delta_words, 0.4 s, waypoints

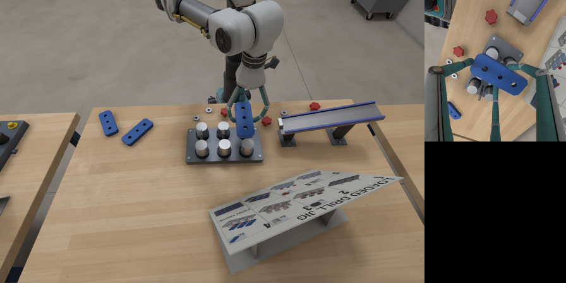R 91 503 432, -2 100 0, 3 0 -100, 79, tips 0 -63 200, 32 21 200, -30 19 200. Base. Camera 679, -2 84 54, 100 3 0

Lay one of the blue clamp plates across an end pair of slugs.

R right 19 down 26 near 5 tipnear 1 close 15t500506500i465492491m532494491 B500500500
